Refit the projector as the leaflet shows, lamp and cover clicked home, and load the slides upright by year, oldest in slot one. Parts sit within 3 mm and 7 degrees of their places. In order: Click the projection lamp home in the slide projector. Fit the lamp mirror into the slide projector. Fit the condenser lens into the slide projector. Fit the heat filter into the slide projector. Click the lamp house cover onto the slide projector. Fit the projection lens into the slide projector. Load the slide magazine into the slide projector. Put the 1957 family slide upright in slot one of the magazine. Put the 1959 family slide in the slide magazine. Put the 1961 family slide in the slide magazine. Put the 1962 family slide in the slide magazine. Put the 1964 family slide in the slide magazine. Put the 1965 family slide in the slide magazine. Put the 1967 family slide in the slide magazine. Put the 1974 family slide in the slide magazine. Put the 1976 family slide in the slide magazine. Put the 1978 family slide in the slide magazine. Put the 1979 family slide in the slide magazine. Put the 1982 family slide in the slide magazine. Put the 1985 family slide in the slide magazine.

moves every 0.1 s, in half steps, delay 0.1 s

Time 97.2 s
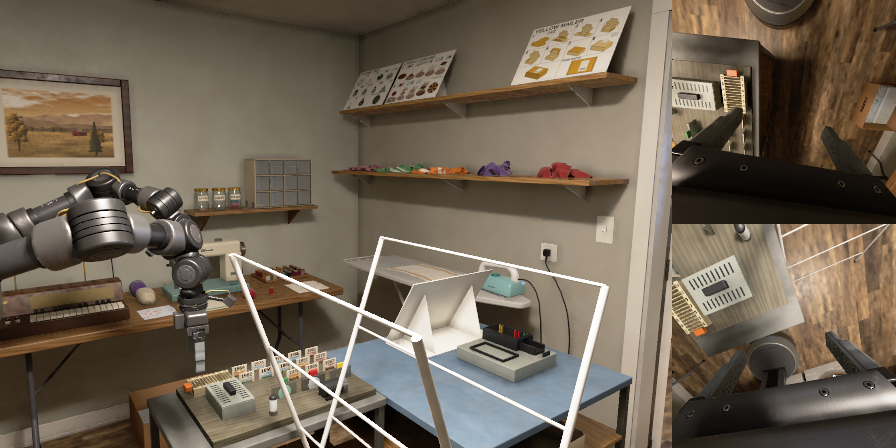C508 R417622521500600500543500410110e393535467 L376609619500600500457500590110e316526632

hold
R500496500 L500496500
R500484500e500484500 L500484500e500484500
R500466500e500466500 L500468500e500466500
R498450501e500452500 L500450500e500452500
R498442499e498448501 L498442499e499448498
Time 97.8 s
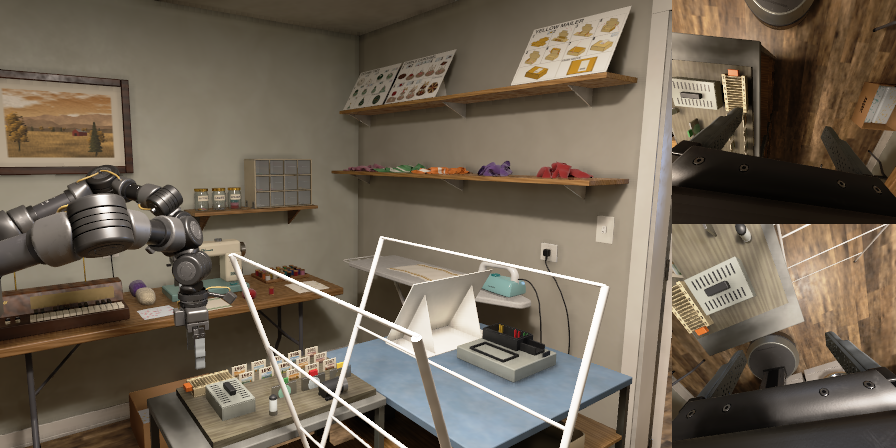C508 R417619521500600500543500410110e392532467 L376606619500600500457500590110e316522632

R498444501e498450501 L498444499e498450499
R500450500e498454501 L500452500e499454498
R500460500e500460500 L501458502e500458500
R500458500e500456500 L501456502e500456500
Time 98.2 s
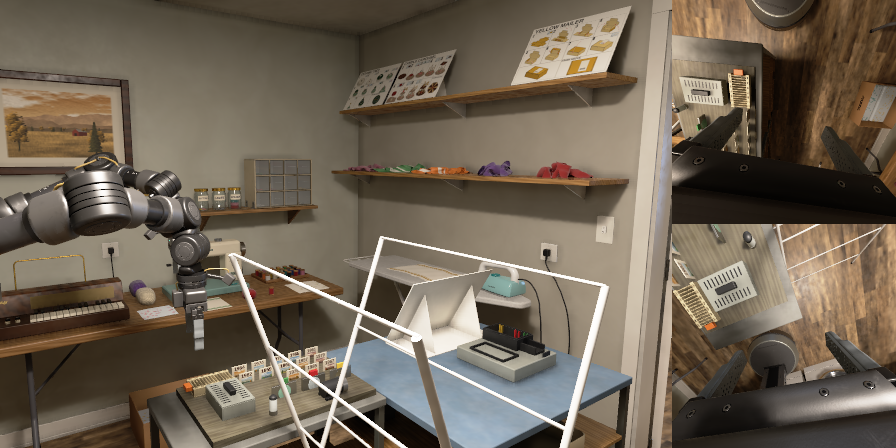C508 R417608521500600500543500410110e392522467 L375595619500600500457500590110e316513632

R500458500e500456500 L500456500e501456502
R500454500e500454500 L498454499e500454500
R500458500e500458500 L498458499e500458500
R498468501e502464499 L500470500e501464502
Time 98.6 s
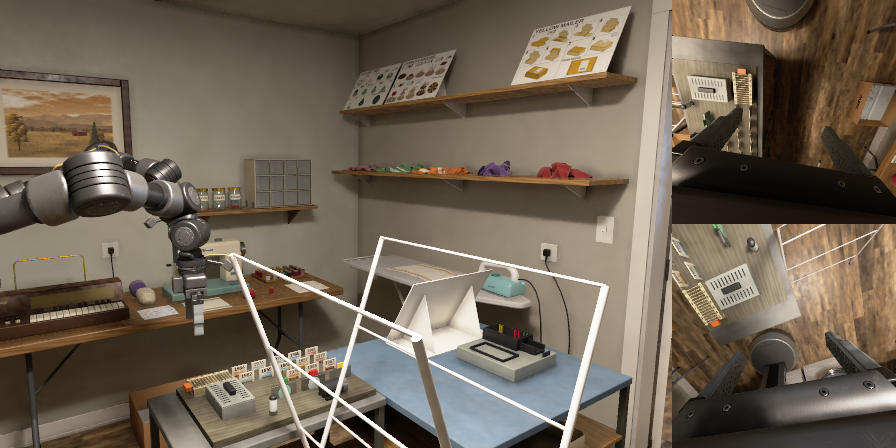C508 R417599521500600500543500410110e392511467 L375585619500600500457500590110e316502632

Re502478499 Le503480503
R500498500 L501498502
hold
L500498500
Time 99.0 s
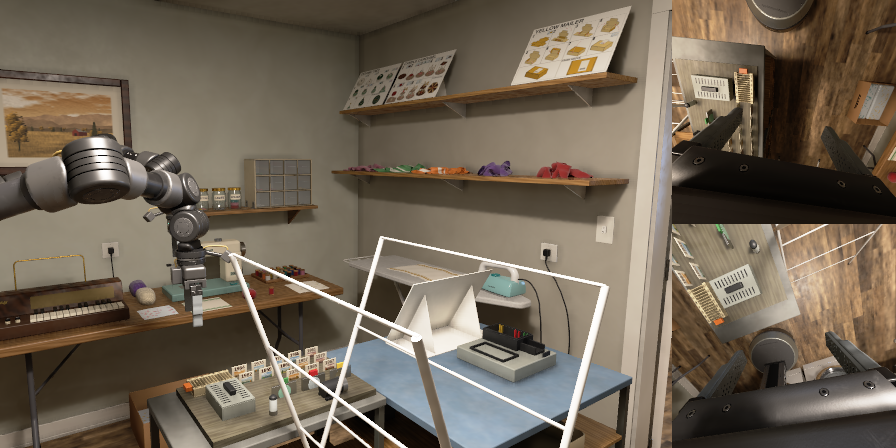C508 R417596521500600500543500410110e393509467 L375583619500600500457500590110e316499632

hold
hold
B500500502
B500500509
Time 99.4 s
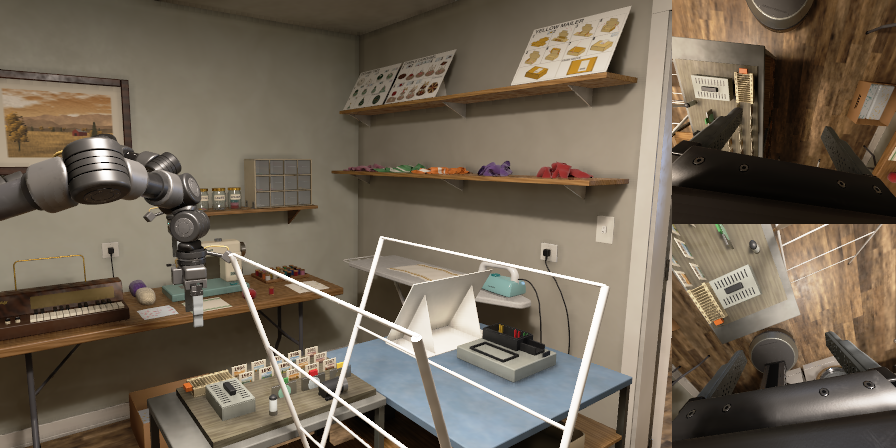C508 R417596521500600500543500410110e393509467 L375582619500600500457500590110e316499632

B500500520
B500500531
R497498505 L497500505 B500500541
L495500506 B500500550
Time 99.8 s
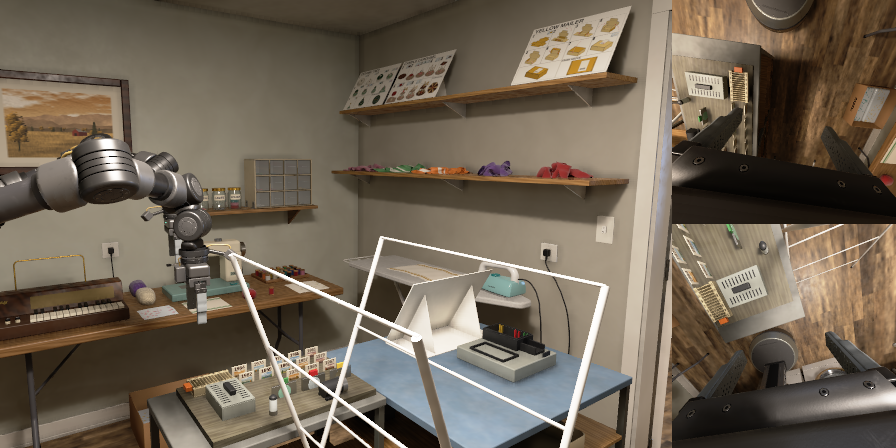C508 R416596530500600500549500413110e396509478 L369582626500600500451500587110e307499637

R497498505 B500500558
B500500565
L498498501 B500500572
B500500577
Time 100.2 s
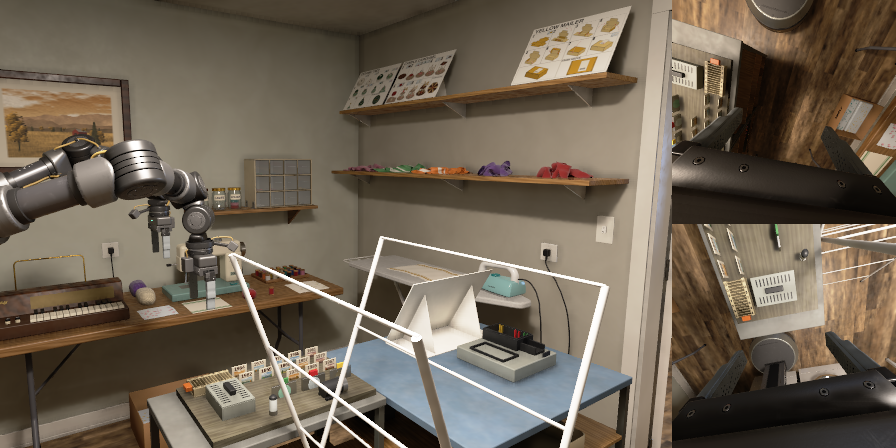C508 R412596554500600500561500421110e400509497 L351582642500600500439500579110e290499642

L496498501 B500500581
B500500584
R498498501 B500500585
B500500585
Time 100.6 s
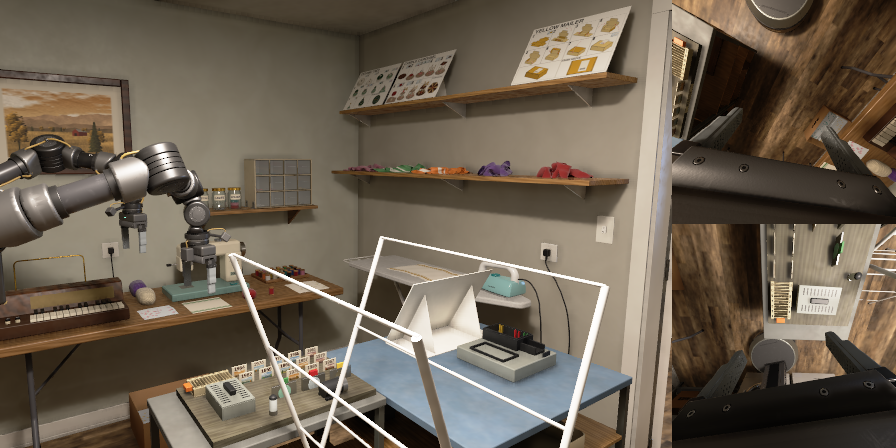C508 R400596588500600500578500437110e400509529 L320582660500600500422500563110e260499646

B500500584
B500500580
B500500577
L499500498 B500500570
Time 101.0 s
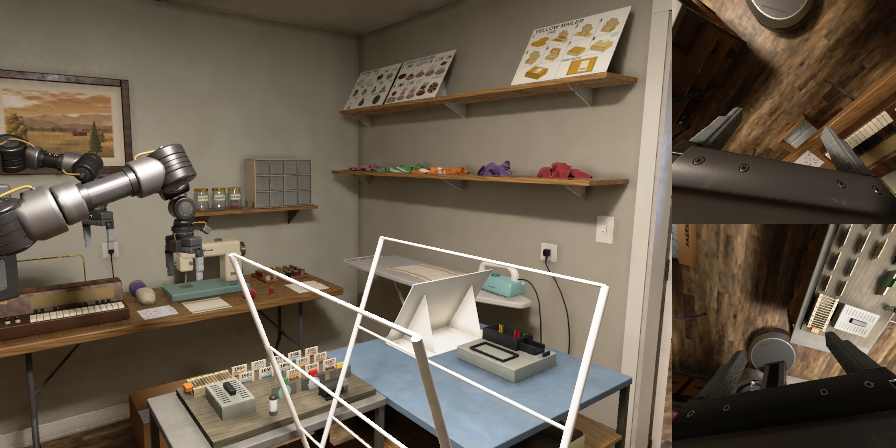C508 R378596620500600500590500457110e393509563 L284582670500600500410500543110e229499643

B500500564
B500500556
R503500497 L504498499 B500500548
B500500538
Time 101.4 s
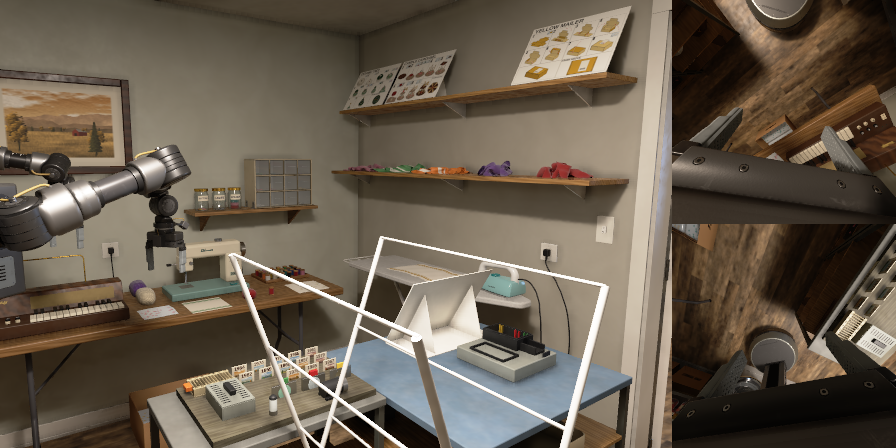C508 R354596642500600500597500476110e379509591 L252582672500600500403500524110e202499633

B500500527
L504500499 B500500517
R505500496 L506500498 B501500508
B507500503
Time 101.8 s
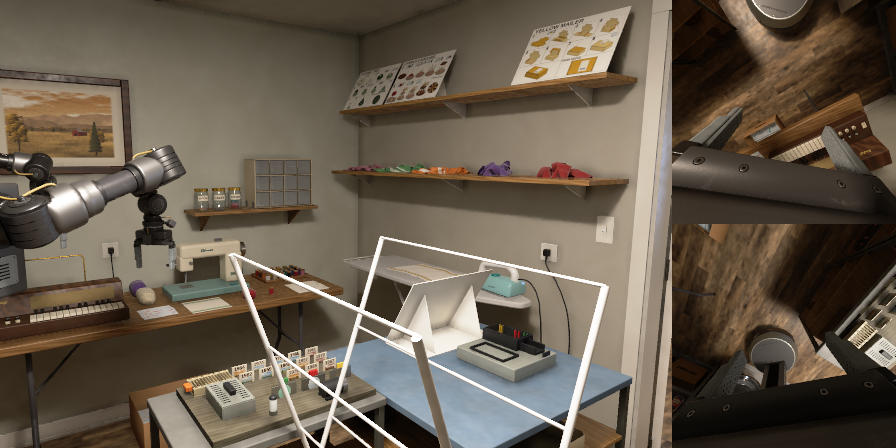C508 R346596648500600500599500483110e375509597 L241582671500600500401500517110e196499630

R504500499 B518500504
B530500507
B541500510
B550501512
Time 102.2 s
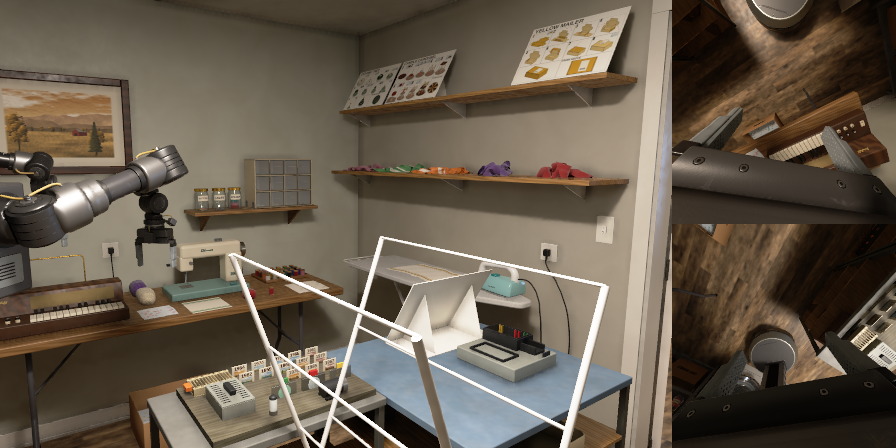C508 R345595656500600500599500485110e376509610 L241581678500600501401500515110e196499640

B557501515
B560501515
B563501514
B562501515
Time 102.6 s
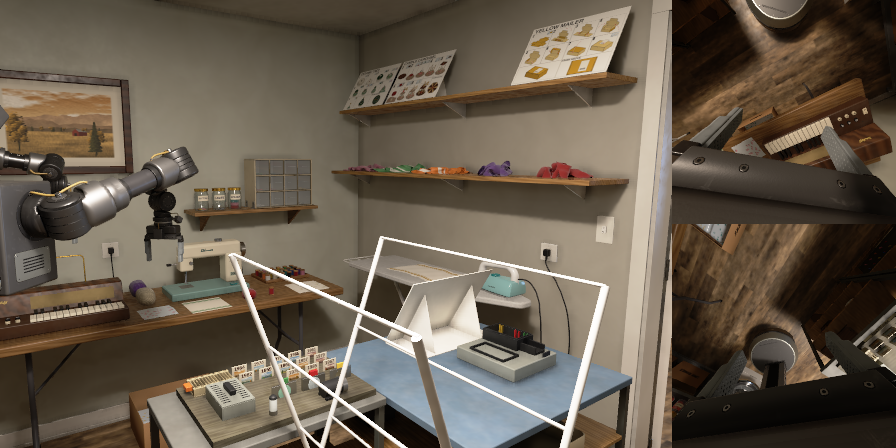C508 R343596681500600500599500488110e375509631 L237583699500600500401500512110e195499655

B558501514
B551501513
B542500510
B533500507
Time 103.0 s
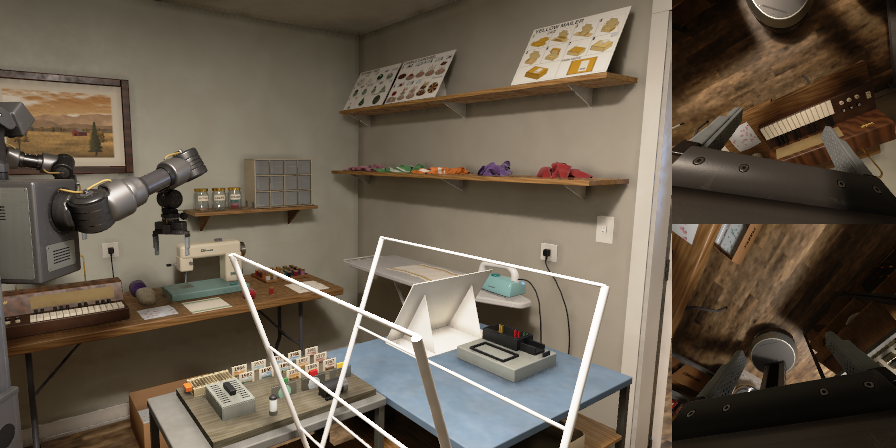C508 R339596711500600499600500493110e373509665 L233583724500600499400500507110e192499680

B520500505
L502494491 B509500503
B506500495
B512500484
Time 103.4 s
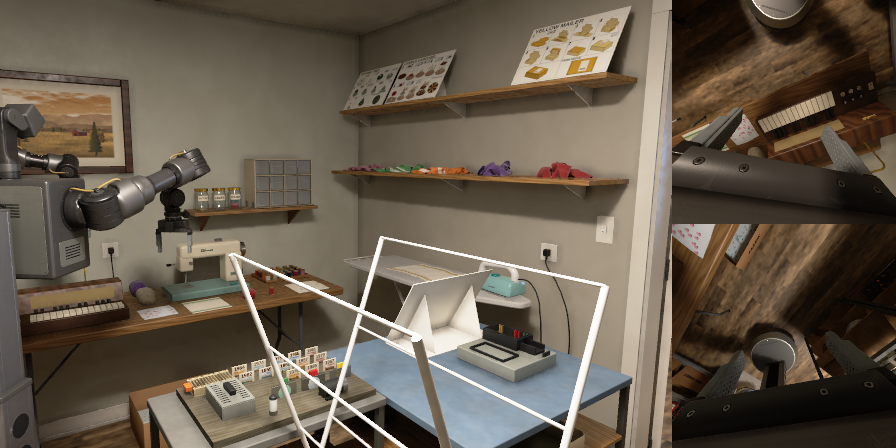C508 R338596719500600500600500494110e373509671 L232583731500600500400500506110e192499685

B522500472
L505504509 B531499461
R508508512 L508508514 B539498451
B545498443
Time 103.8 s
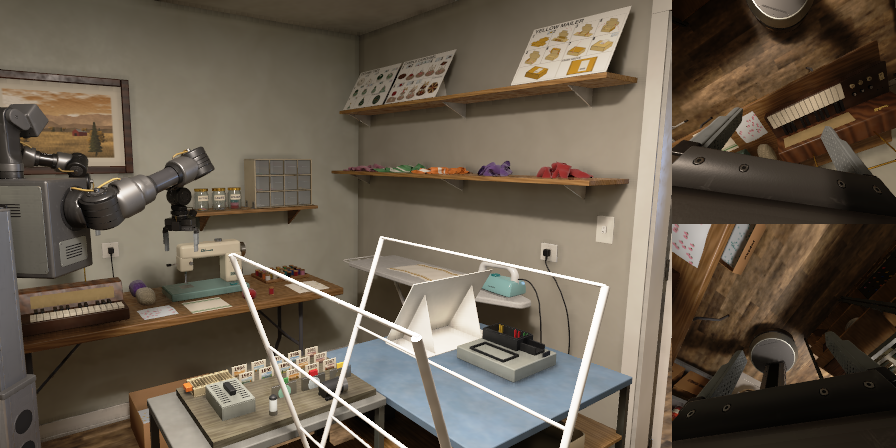C508 R350595721500600500599500485110e384509671 L246582742500600500401500515110e205499704

R506502498 L506500500 B551497436
L503496495 B556496429
R501498496 B562496422
B565495421
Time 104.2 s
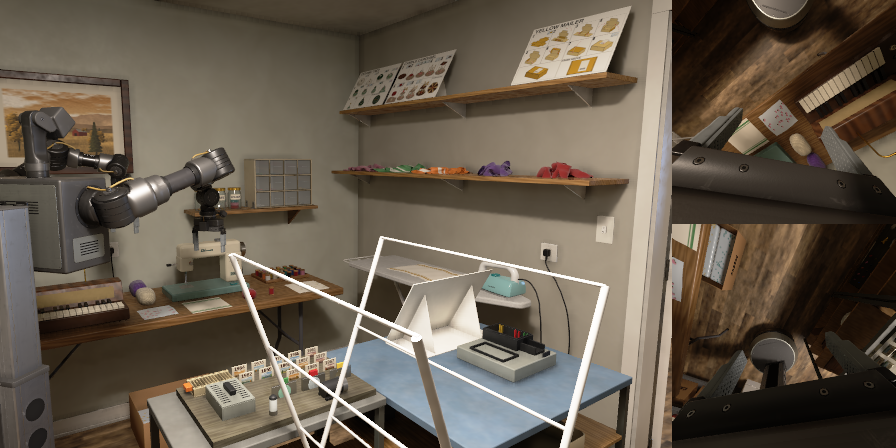C508 R376595723500600500595500469110e399509669 L276582761500600500405500531110e226499728

B567495417
R504502501 B568495416
B567495418
B565495418
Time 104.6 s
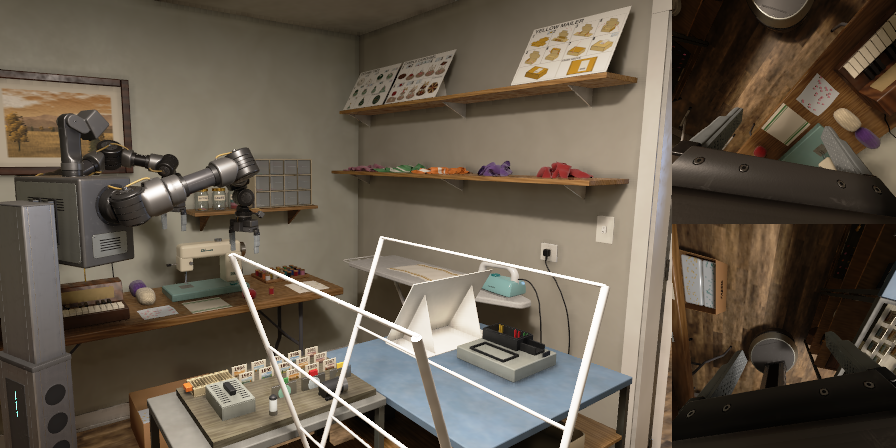C508 R412596721500600500586500448110e421509662 L324583782500600500414500552110e267499759

B561495424
B557496429
R498498499 B553496435
B546497445
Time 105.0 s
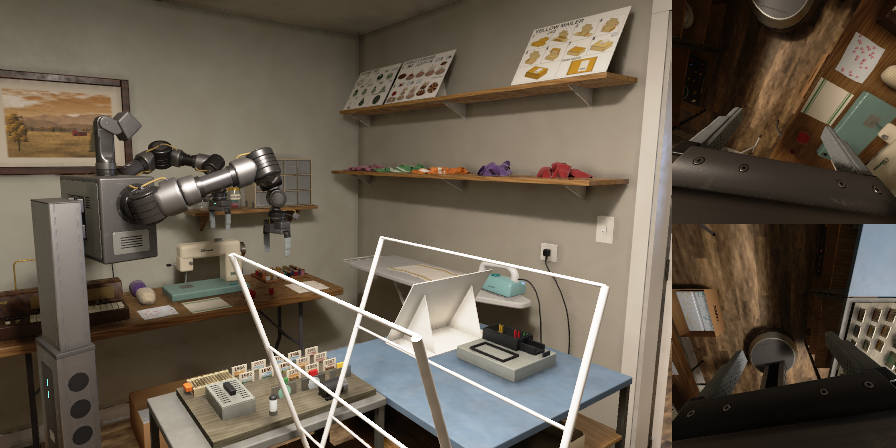C508 R448596708500600500570500429110e444509648 L377582788500600500430500571110e321499782

B539498453
R496498499 B531498463
L493496498 B522499472
L491496498 B514499483
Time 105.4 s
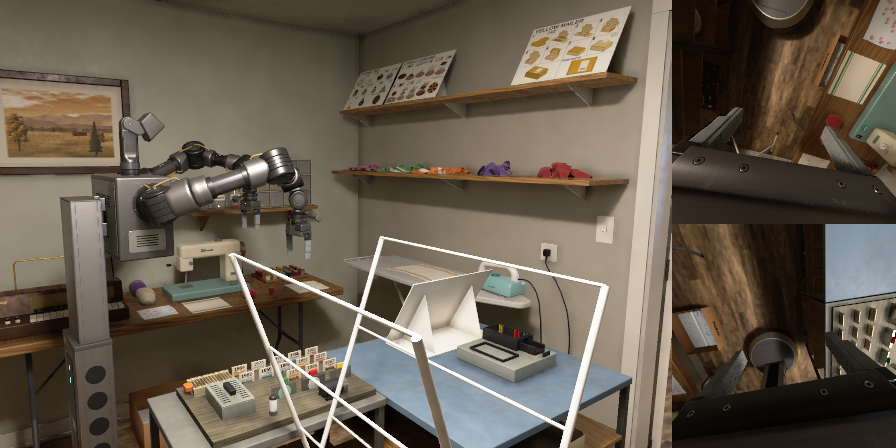C508 R465596699499600500561500421110e451509641 L404583787499600500439500579110e342499787

R494496502 L490498501 B507499494
B511499497
L494498502 B524499496
B538499495
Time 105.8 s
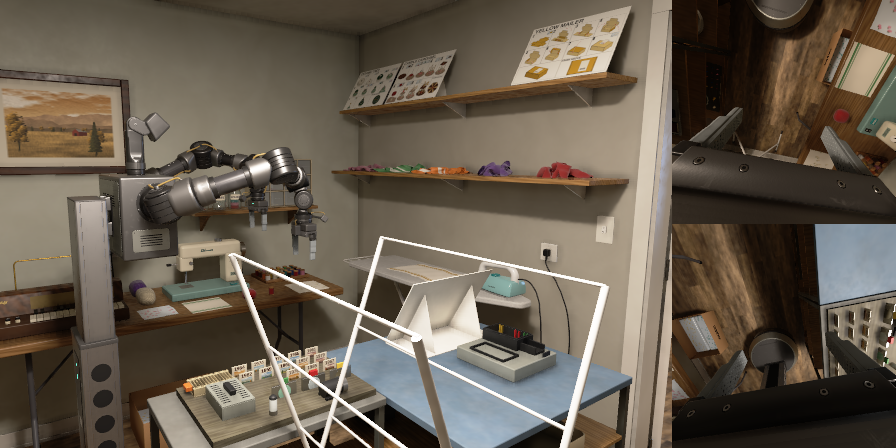C508 R468596697500600500558500419110e454509641 L410582787500600500442500581110e350499790

B547499497
B549499498
B544499498
B533500500
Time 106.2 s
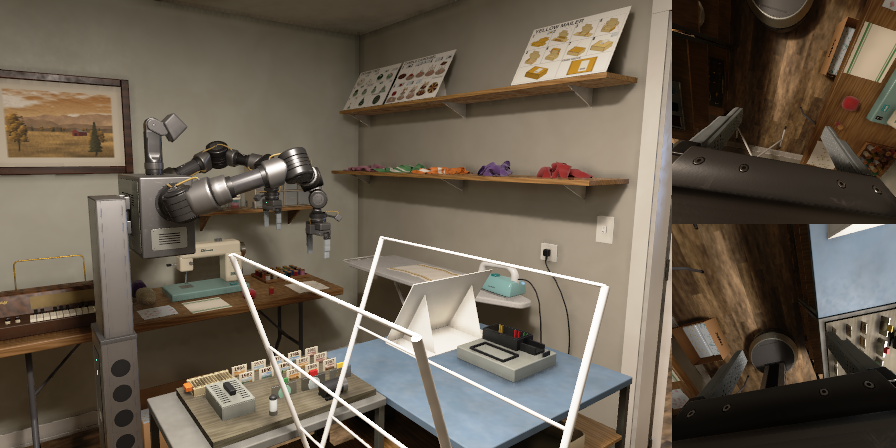C508 R485596704500600500557500418110e468509647 L429583795500600500443500582110e367499799

B516500502
hold
hold
hold
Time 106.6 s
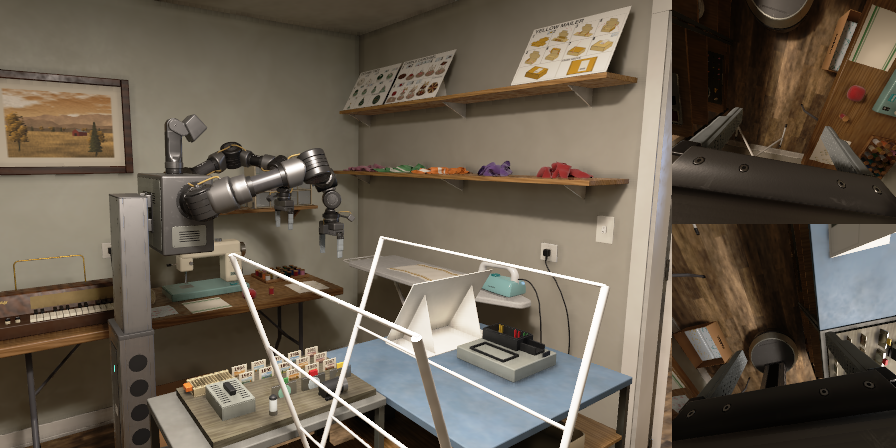C508 R493597711499600499557500418110e475508651 L437583802499600499443500582110e371498805

hold
hold
R516512512
hold
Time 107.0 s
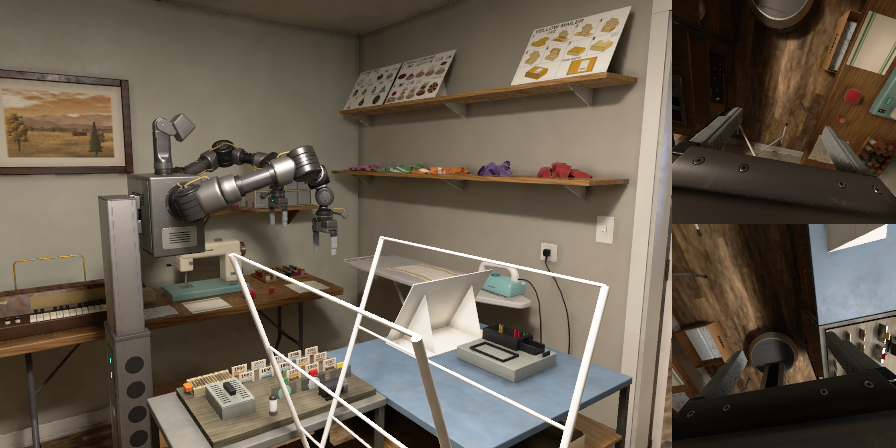C508 R488594707501600501557500418110e475508652 L432580798501600501443500582110e373499804

hold
hold
hold
B500500500
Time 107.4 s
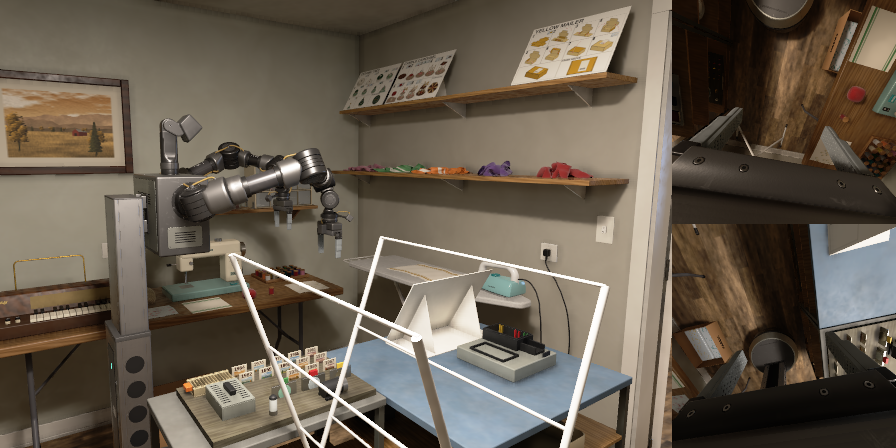C508 R491596709500600500557500418110e475509652 L436583800500600500443500582110e374499804

B503500499
L508506506 B508500498
B515500498
B522500497
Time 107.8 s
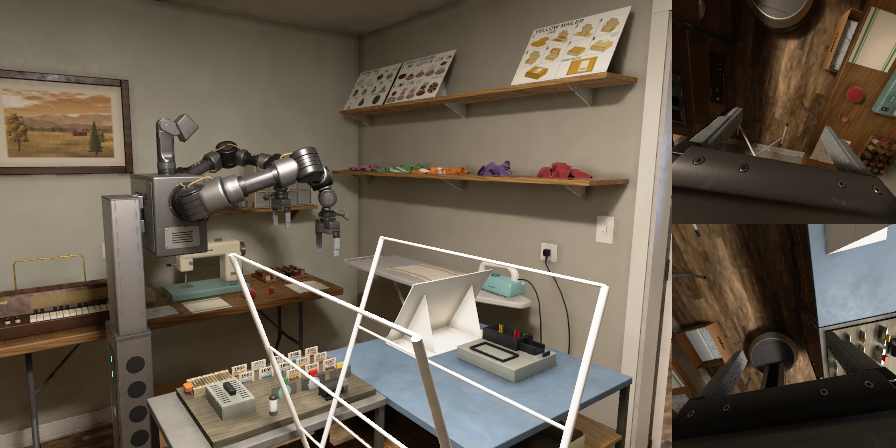C508 R492595708500600500556500417110e476509652 L436582800500600500444500583110e376499804

B529500496
B536500495
B542500494
B548500492
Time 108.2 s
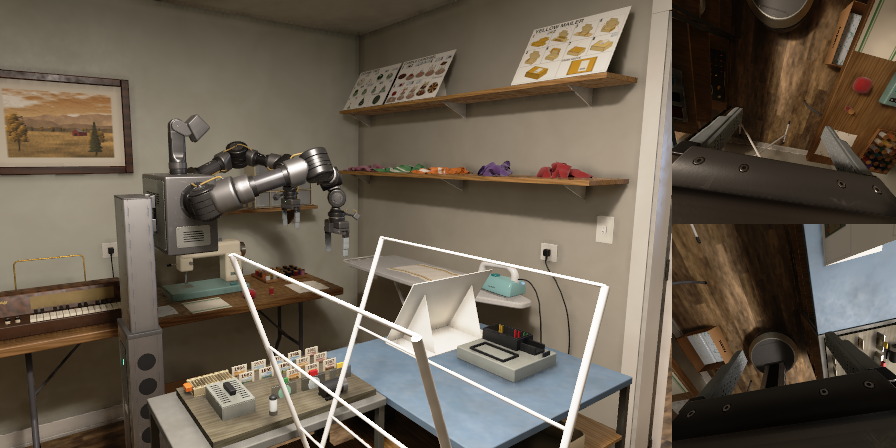C508 R501595712500600500555500416110e485509656 L447582804500600500445500584110e387499810

B553500490
B556500489
B561500487
B564499486
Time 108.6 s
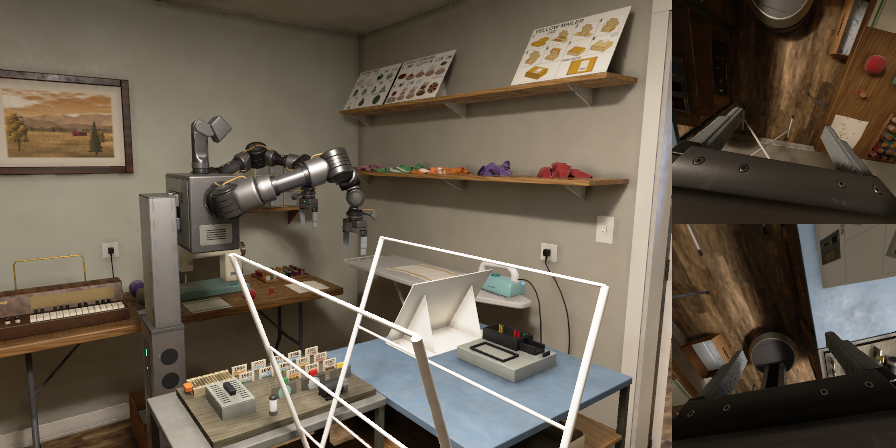C508 R520596720500600500553500415110e502509664 L469582814500600500447500585110e408499820

B567499486
B568499486
R502502501 B570499487
B571499486
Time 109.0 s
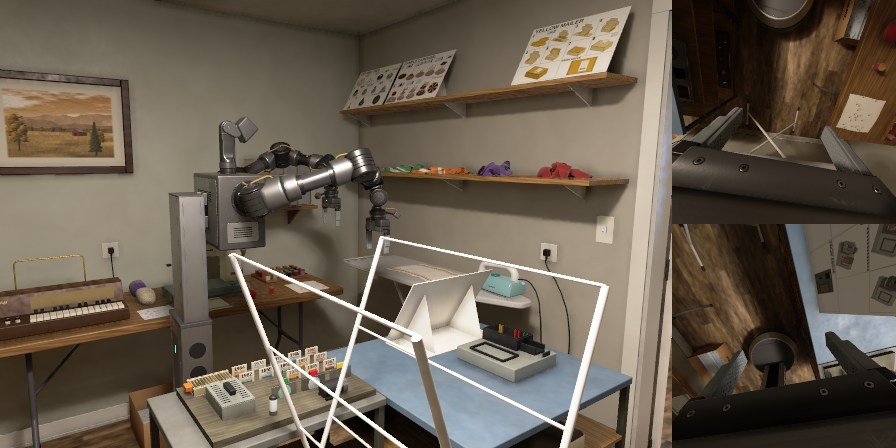C508 R544596727500600500549500413110e524509672 L496582823500600500451500587110e436499832

B570499487
B568499486
B566499486
B563499488
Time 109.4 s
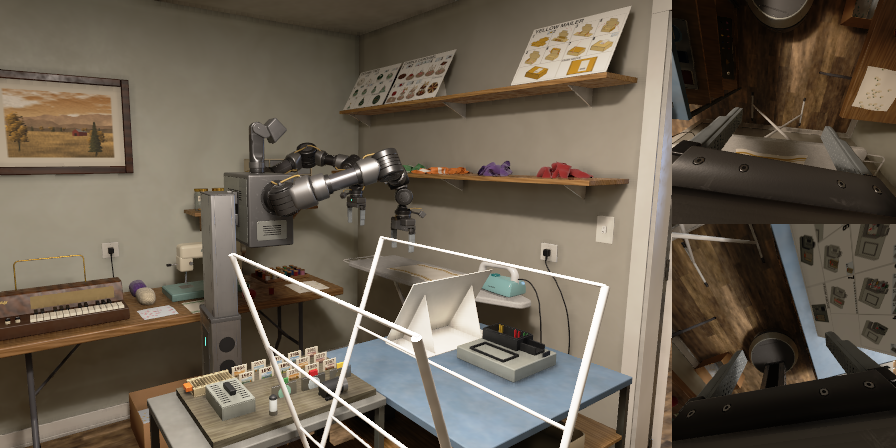C508 R570596735500600500546500411110e547509680 L526582832500600500454500589110e466499844

B561500488
B556500489
B551500489
B546500489
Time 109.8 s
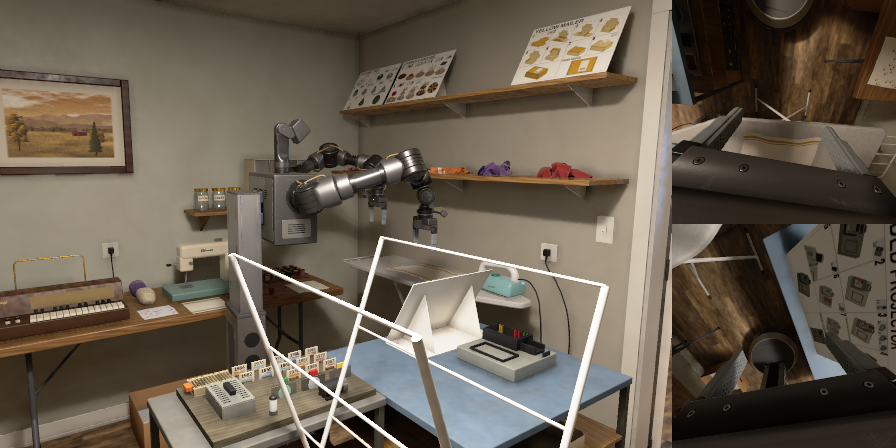C508 R593596741500600500543500410110e568509687 L552582839500600500457500590110e493499853

B541500491
B534500492
B528500494
B521500495
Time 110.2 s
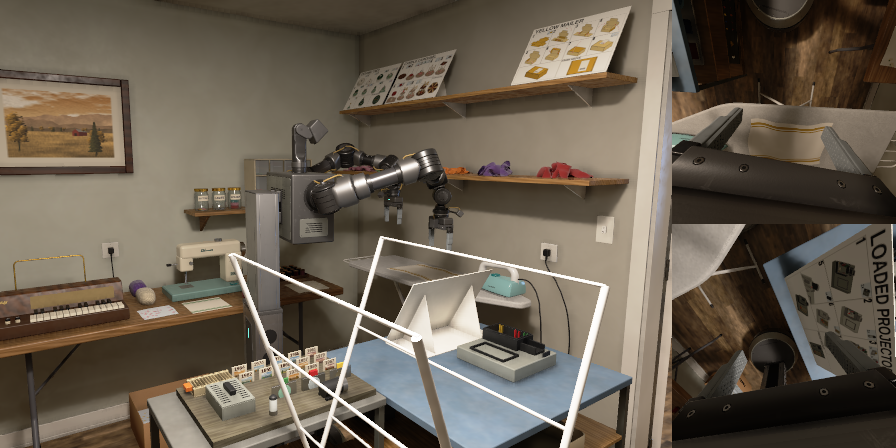C508 R609596744500600500540500408110e582509691 L571583844500600500460500592110e511499858

B514500497
B507500498
hold
hold
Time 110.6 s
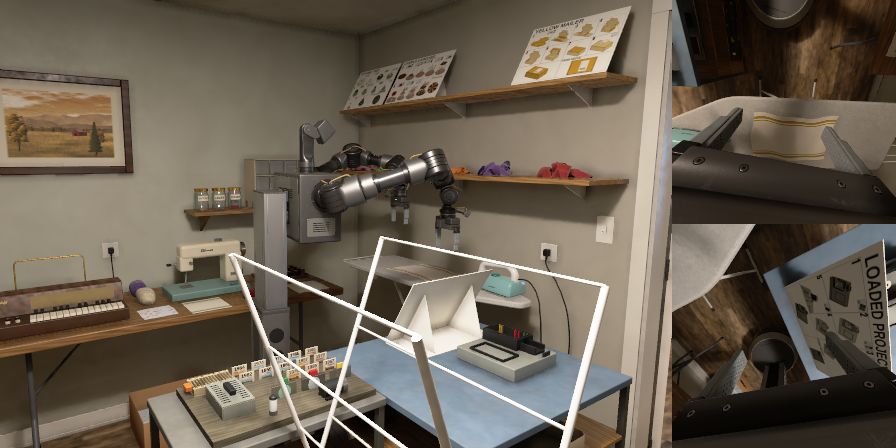C508 R615596745500600500540500408110e588509692 L578583845500600500460500592110e519499860

hold
hold
hold
hold
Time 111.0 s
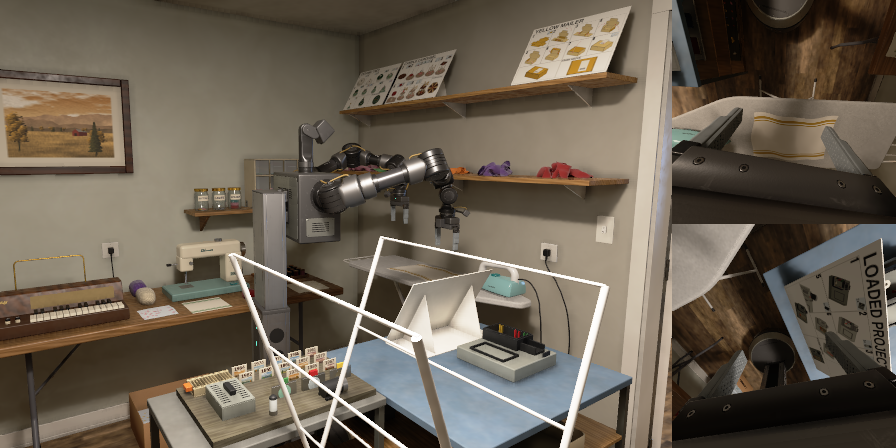C508 R614596745500600500539500408110e588509692 L577582845500600500461500592110e519499860

hold
hold
hold
B500500497
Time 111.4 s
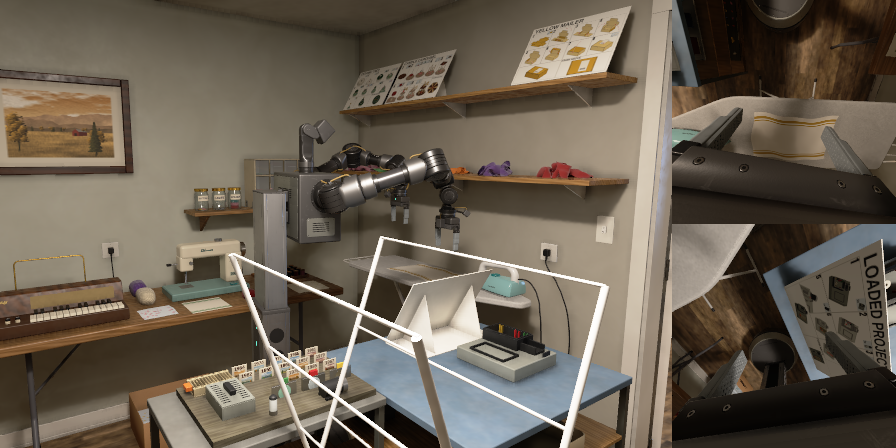C508 R614596745500600500539500408110e588509692 L577582845500600500461500592110e519499860

B500500493
B500500488
B500500484
B500500480
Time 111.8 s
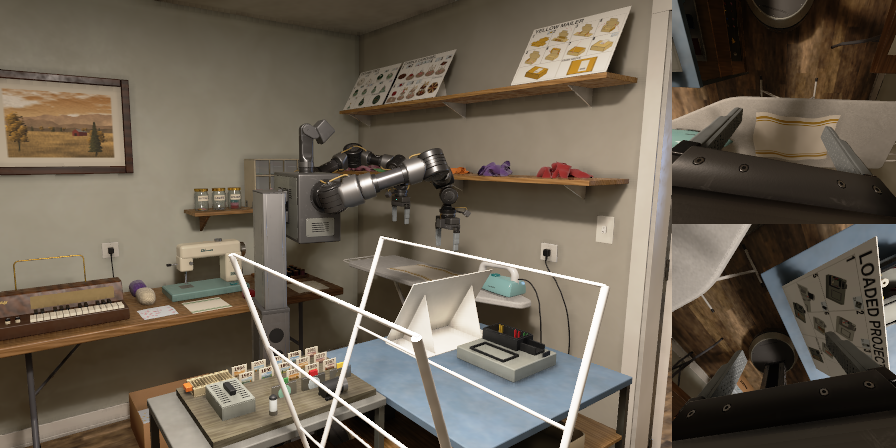C508 R614596741500600500537500407110e586509688 L580582842500600500463500593110e522499859

B500500475
R499500498 L501500498 B500500471
B500500467
B500500464
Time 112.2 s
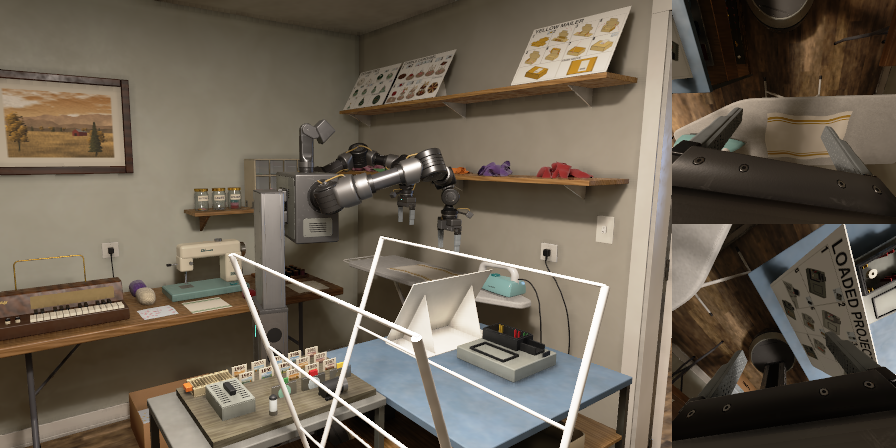C508 R613596729500600500530500405110e581509678 L586582833500600500470500595110e531499853

R499500498 B500500459
B500500455
B500500450
B500500447
